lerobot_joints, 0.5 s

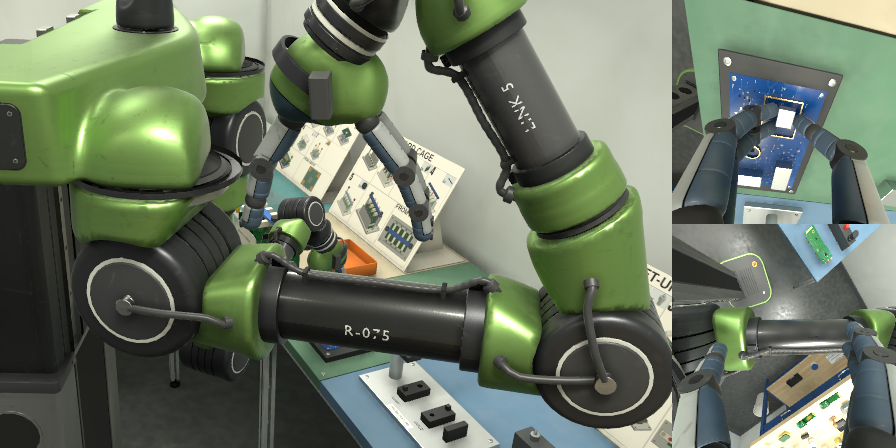R joints 16 85 132 -1 109 -8, 234 -247 1432, 11 8 -99, 98 -19 9, 126, tips 0 -74 146, 12 74 147, -12 74 147. L joints 64 -5 123 21 -83 150, 282 547 886, 0 0 -100, 86 51 0, 16, tips 0 19 146, 12 -15 147, -12 -15 147. Torso joints 619. Base. Camera 193 -786 1661, 7 91 -40, 100 -5 6
{"right_j1.pos": 16.1, "right_j2.pos": 84.7, "right_j3.pos": 132.0, "right_j4.pos": -1.5, "right_j5.pos": 108.6, "right_j6.pos": -8.3, "right_grip.pos": 100, "right_thumb_x.pos": 0.0, "right_thumb_y.pos": -74.0, "right_thumb_z.pos": 145.9, "right_index_x.pos": 11.5, "right_index_y.pos": 73.6, "right_index_z.pos": 146.7, "right_middle_x.pos": -11.5, "right_middle_y.pos": 73.6, "right_middle_z.pos": 146.7, "left_j1.pos": 64.4, "left_j2.pos": -5.5, "left_j3.pos": 123.2, "left_j4.pos": 21.1, "left_j5.pos": -83.4, "left_j6.pos": 150.2, "left_grip.pos": 13, "left_thumb_x.pos": 0.0, "left_thumb_y.pos": 18.5, "left_thumb_z.pos": 145.9, "left_index_x.pos": 11.5, "left_index_y.pos": -14.7, "left_index_z.pos": 147.1, "left_middle_x.pos": -11.5, "left_middle_y.pos": -15.1, "left_middle_z.pos": 146.8, "t1.pos": 618.5, "forward.pos": 0.0, "left.pos": 0.0, "turn_left.pos": 0.0}

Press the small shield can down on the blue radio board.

{"right_j1.pos": 16.1, "right_j2.pos": 84.7, "right_j3.pos": 132.0, "right_j4.pos": -1.5, "right_j5.pos": 108.5, "right_j6.pos": -8.3, "right_grip.pos": 100, "right_thumb_x.pos": 0.0, "right_thumb_y.pos": -73.7, "right_thumb_z.pos": 146.1, "right_index_x.pos": 11.5, "right_index_y.pos": 73.6, "right_index_z.pos": 146.8, "right_middle_x.pos": -11.5, "right_middle_y.pos": 73.6, "right_middle_z.pos": 146.8, "left_j1.pos": 65.5, "left_j2.pos": -5.5, "left_j3.pos": 125.8, "left_j4.pos": 20.4, "left_j5.pos": -88.5, "left_j6.pos": 150.3, "left_grip.pos": 21, "left_thumb_x.pos": 0.0, "left_thumb_y.pos": 22.3, "left_thumb_z.pos": 146.1, "left_index_x.pos": 11.5, "left_index_y.pos": -20.7, "left_index_z.pos": 147.1, "left_middle_x.pos": -11.5, "left_middle_y.pos": -21.1, "left_middle_z.pos": 146.8, "t1.pos": 618.5, "forward.pos": 0.0, "left.pos": 0.1, "turn_left.pos": 0.0}
